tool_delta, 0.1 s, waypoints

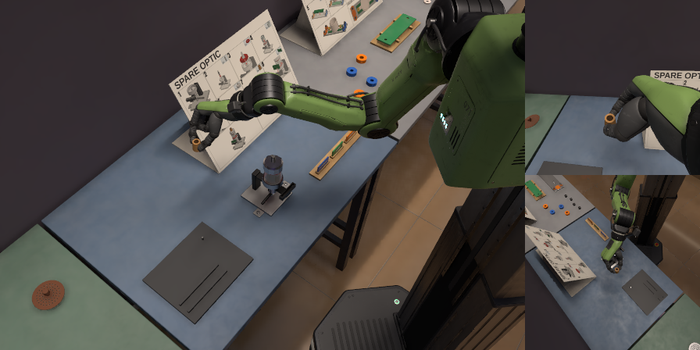R -150 873 764, -43 82 -37, -65 0 76, 6, tips 15 33 124, 15 62 125, 7 45 63, -10 42 56. Base. Camera 1157, 0 79 61, 100 0 0

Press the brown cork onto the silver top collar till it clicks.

R498496495500501500494t501516495i503485495m500500500r500499500 B435500492
